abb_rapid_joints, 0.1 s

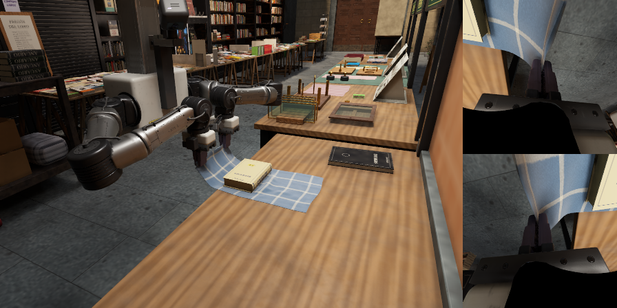R joints 84 47 -73 130 94 -102 -11, 389 -174 71, 0 0 -100, 100 7 0, 3. L joints 89 17 -81 117 94 -98 15, 377 -10 71, 0 0 -100, -100 -7 0, 3. Torso joints 157. Camera 949 -854 472, -50 77 -40, 85 53 -3
T_ROB_R: MoveAbsJ [83.7,46.7,-73.4,129.6,94.3,-101.8,-11.3], vmax, fine, tool0;
T_ROB_R: g_MoveTo 2.5;
T_ROB_L: MoveAbsJ [89.1,16.7,-80.7,117.3,93.6,-98.4,14.9], vmax, fine, tool0;
T_ROB_L: g_MoveTo 2.9;
Set_torso [157.4];

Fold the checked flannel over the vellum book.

T_ROB_R: MoveAbsJ [86.6,46.4,-74.7,127.0,96.6,-101.7,-13.0], vmax, fine, tool0;
T_ROB_R: g_MoveTo 0.0;
T_ROB_L: MoveAbsJ [90.3,16.5,-79.7,114.9,95.3,-99.5,13.0], vmax, fine, tool0;
T_ROB_L: g_MoveTo 5.5;
Set_torso [156.0];
